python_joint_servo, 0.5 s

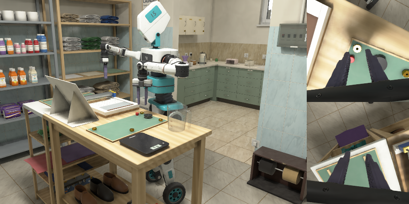R joints 99 76 -83 116 -82 103 -128, 378 -360 177, 0 -1 -100, 19 98 0, 38. L joints 85 74 -85 140 89 -91 117, 300 269 89, 1 0 -100, -79 62 -1, 38. Torso joints 405. Base. Camera 985 1865 572, -42 -87 -26, -90 43 1
right.servo_j([1.721, 1.319, -1.448, 2.019, -1.424, 1.796, -2.235])
right.gripper.move(0.038)
left.servo_j([1.489, 1.292, -1.490, 2.436, 1.549, -1.585, 2.050])
left.gripper.move(0.038)
torso.move(0.405)
base.move(0.000, 0.000, 0.000)

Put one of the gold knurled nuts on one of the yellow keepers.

left.servo_j([1.338, 1.268, -1.582, 2.399, 1.341, -1.462, 2.044])
